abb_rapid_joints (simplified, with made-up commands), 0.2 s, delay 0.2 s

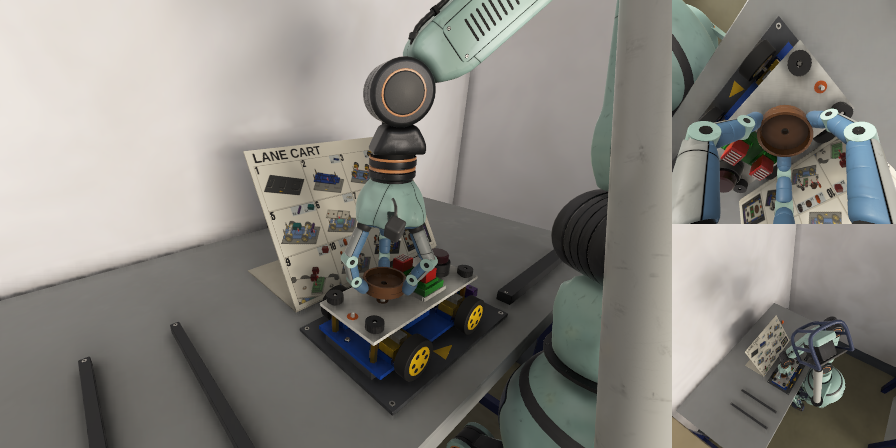R joints -45 -13 137 -11 48 38, 183 184 110, 0 0 -100, 97 25 0, 55, tips 0 -34 145, 31 18 146, -31 18 146. Torso joints 165. Base. Camera -90 510 360, 71 -60 -37, -65 -76 0
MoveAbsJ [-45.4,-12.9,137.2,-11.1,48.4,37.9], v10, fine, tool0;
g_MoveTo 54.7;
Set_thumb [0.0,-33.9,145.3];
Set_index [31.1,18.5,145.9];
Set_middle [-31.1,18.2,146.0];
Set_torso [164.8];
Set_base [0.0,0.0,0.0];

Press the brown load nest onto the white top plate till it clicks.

MoveAbsJ [-45.7,-12.5,137.4,-11.2,47.9,38.4], v10, fine, tool0;
g_MoveTo 39.8;
Set_thumb [0.0,1.3,127.7];
Set_index [-13.5,-7.3,115.1];
Set_middle [13.7,-6.2,116.0];
Set_base [0.0,-0.1,0.0];
